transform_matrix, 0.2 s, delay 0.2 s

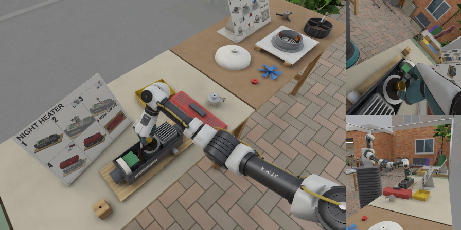R 565 -404 134, 2 -1 -100, 31 95 -1, 12, tips 14 29 125, 15 67 125, 6 45 63, -10 43 56, -22 42 51. Base. Camera 314 2 931, 19 -56 -80, -95 -31 -1
matrix: -0.951 0.307 0.022 0.565 0.307 0.952 -0.013 -0.404 -0.025 -0.005 -1.000 0.134; gripper: 0.012; thumb: 0.014 0.029 0.125; index: 0.015 0.067 0.125; middle: 0.006 0.045 0.063; ring: -0.010 0.043 0.056; little: -0.022 0.042 0.051
base: 0.000 0.000 0.000

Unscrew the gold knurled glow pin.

matrix: -0.699 0.715 -0.002 0.561 0.715 0.699 -0.005 -0.400 -0.002 -0.005 -1.000 0.134; gripper: 0.022; thumb: 0.017 0.021 0.124; index: 0.016 0.071 0.125; middle: 0.006 0.043 0.070; ring: -0.010 0.041 0.062; little: -0.022 0.041 0.054
